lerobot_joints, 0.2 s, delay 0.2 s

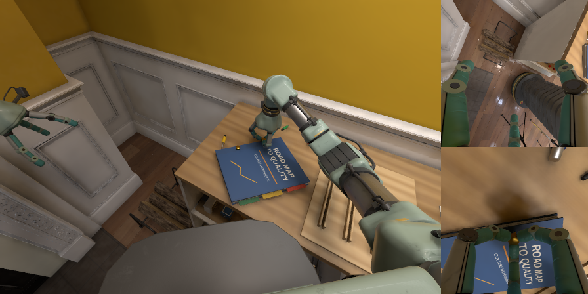R joints 55 26 -39 75 102 -140 -154, 583 -257 37, 0 0 -100, -57 -82 0, 13, tips 0 -15 132, 12 7 131, -13 6 132. L joints 85 56 -79 55 -106 107 -107, 577 448 166, 11 -41 -91, 29 -86 42, 142, tips 0 82 147, 71 -41 147, -71 -41 147. Torso joints 355. Base. Head -9 49. Camera 104 -10 586, 65 -10 -75, -15 -99 0
{"right_j1.pos": 54.5, "right_j2.pos": 26.0, "right_j3.pos": -38.5, "right_j4.pos": 75.4, "right_j5.pos": 102.3, "right_j6.pos": -140.1, "right_j7.pos": -154.2, "right_grip.pos": 9, "right_thumb_x.pos": 0.0, "right_thumb_y.pos": -15.4, "right_thumb_z.pos": 131.6, "right_index_x.pos": 12.2, "right_index_y.pos": 6.5, "right_index_z.pos": 131.3, "right_middle_x.pos": -12.8, "right_middle_y.pos": 6.4, "right_middle_z.pos": 131.5, "left_j1.pos": 85.2, "left_j2.pos": 56.1, "left_j3.pos": -78.5, "left_j4.pos": 54.5, "left_j5.pos": -106.4, "left_j6.pos": 106.9, "left_j7.pos": -107.1, "left_grip.pos": 100, "left_thumb_x.pos": 0.0, "left_thumb_y.pos": 81.5, "left_thumb_z.pos": 147.0, "left_index_x.pos": 70.9, "left_index_y.pos": -41.0, "left_index_z.pos": 146.8, "left_middle_x.pos": -70.8, "left_middle_y.pos": -41.2, "left_middle_z.pos": 146.9, "t1.pos": 354.5, "forward.pos": 0.0, "left.pos": 0.0, "turn_left.pos": 0.0, "pan.pos": -8.5, "tilt.pos": 48.7}

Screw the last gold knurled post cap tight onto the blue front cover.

{"right_j1.pos": 52.9, "right_j2.pos": 25.8, "right_j3.pos": -37.7, "right_j4.pos": 75.2, "right_j5.pos": 99.8, "right_j6.pos": -138.4, "right_j7.pos": -156.3, "right_grip.pos": 0, "right_thumb_x.pos": 0.0, "right_thumb_y.pos": -12.0, "right_thumb_z.pos": 129.7, "right_index_x.pos": 7.7, "right_index_y.pos": 3.9, "right_index_z.pos": 128.4, "right_middle_x.pos": -8.3, "right_middle_y.pos": 3.3, "right_middle_z.pos": 128.6, "left_j1.pos": 85.2, "left_j2.pos": 56.0, "left_j3.pos": -78.5, "left_j4.pos": 54.5, "left_j5.pos": -106.4, "left_j6.pos": 106.9, "left_j7.pos": -107.1, "left_grip.pos": 100, "left_thumb_x.pos": 0.0, "left_thumb_y.pos": 81.6, "left_thumb_z.pos": 146.9, "left_index_x.pos": 71.2, "left_index_y.pos": -41.3, "left_index_z.pos": 147.0, "left_middle_x.pos": -70.7, "left_middle_y.pos": -41.2, "left_middle_z.pos": 147.0, "t1.pos": 354.5, "forward.pos": 0.0, "left.pos": 0.0, "turn_left.pos": 0.0, "pan.pos": -8.5, "tilt.pos": 48.7}
